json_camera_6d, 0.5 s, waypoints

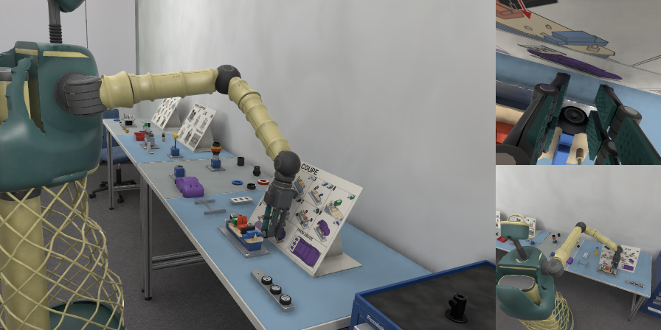R 80 217 1364, -21 96 19, 43 26 -86, 30. Base. Camera 1472, 6 -96 -26
{"arm": {"position": [0.080, 0.217, 1.364], "rotation": [0.878, 0.097, 0.468, 0.431, 0.264, -0.863], "gripper": 0.030}, "base": [0.000, 0.000, 0.000]}

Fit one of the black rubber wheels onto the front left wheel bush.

{"arm": {"position": [0.077, 0.217, 1.362], "rotation": [0.878, 0.097, 0.468, 0.431, 0.264, -0.863], "gripper": 0.020}, "base": [0.000, 0.000, 0.000]}
